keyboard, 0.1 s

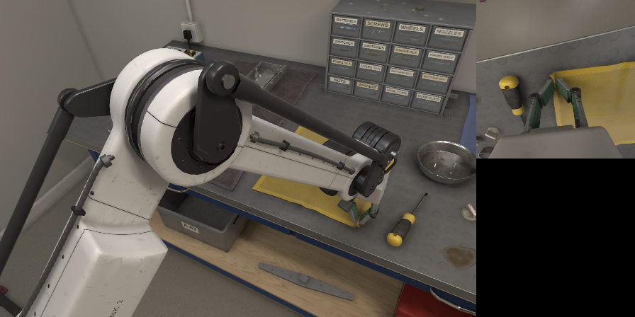R 221 749 530, 0 100 0, -84 0 54, 4. Camera 1671, -8 69 72, 99 11 0

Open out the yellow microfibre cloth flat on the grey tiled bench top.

> x4
